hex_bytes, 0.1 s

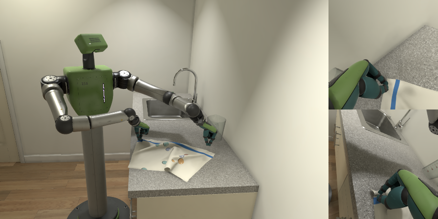R -120 678 1266, 1 100 0, 63 -1 78, 0, tips 16 38 125, 19 51 126, 6 45 63, -10 43 56, -22 42 51. L 278 621 1121, 1 100 0, -99 1 -11, 0, tips 14 -41 124, 18 -51 126, 6 -44 66, -10 -42 59, -21 -41 54. Camera 701, 2 36 93, 100 -4 0

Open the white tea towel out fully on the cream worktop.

800800800800800800FFF8008008008008008008008008008008008008008008007FB7FC8188008018E4FFF7FD85180C7F77AE80D80080781E801808812800800800
